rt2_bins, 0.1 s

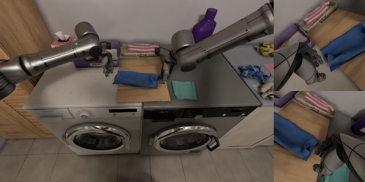R 630 -138 72, -27 14 -95, 95 -14 -29, 28, tips 15 28 134, 25 73 136, 7 73 135, -11 74 131. L 683 155 72, -31 -4 -95, -93 19 30, 28, tips 15 -28 134, 25 -73 136, 7 -73 136, -11 -74 131. Base. Head 0 49. Camera 133 0 548, 66 0 -75, 0 -100 0

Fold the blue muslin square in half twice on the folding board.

0 132 131 134 126 122 127 178 129 129 128 128 127 128 128 127 128 128 127 128 131 125 133 127 122 130 179 129 127 128 128 129 128 128 129 128 128 129 128 128 128 128 128 128
